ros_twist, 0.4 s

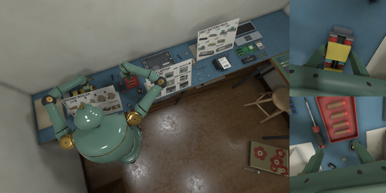R 465 -304 162, 0 0 -100, 0 -100 0, 73. L 561 78 31, 0 0 -100, -100 2 0, 60. Base. Camera -105 -274 1354, 29 -8 -95, -34 -94 -2

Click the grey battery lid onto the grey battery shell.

right_twist: {linear: {x: 0.000, y: 0.000, z: 0.000}, angular: {x: 0.00, y: 0.00, z: 0.00}}
right_gripper: {position: 0.073}
left_twist: {linear: {x: 0.000, y: -0.001, z: 0.045}, angular: {x: 0.00, y: 0.00, z: 0.00}}
left_gripper: {position: 0.065}
cmd_vel: {linear: {x: 0.000, y: 0.000}, angular: {z: 0.000}}
